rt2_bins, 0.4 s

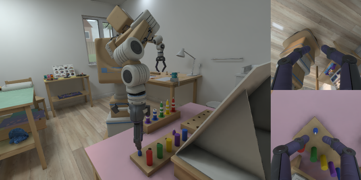R 138 -695 72, 0 0 -100, 16 99 0, 27, tips 0 -22 146, 0 22 146. L 398 274 197, 0 0 -100, 91 -42 0, 23, tips 0 20 146, 0 -20 147. Base. Camera 139 -1101 364, -1 97 -25, 100 -1 -6

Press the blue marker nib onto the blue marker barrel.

0 128 128 103 128 128 128 204 128 130 128 128 126 128 128 128 128 128 128 128 208 128 128 128 128 128 128 128 128 128
